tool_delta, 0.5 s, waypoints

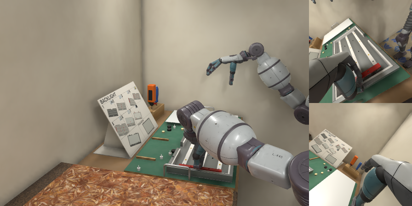R 382 325 1640, -37 93 9, -90 -38 21, 119, tips 21 -14 152, 30 130 154, 6 130 155. L 169 563 1005, -7 97 -21, -30 -22 -93, 0, tips 24 -49 133, 28 -63 134, 9 -54 85. Base. Camera 599, 0 28 96, 100 1 0

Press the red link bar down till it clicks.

R500501500t500500500i500500500m500500500 L500507482499500500501t501494498i500504499m500499494 B500500500
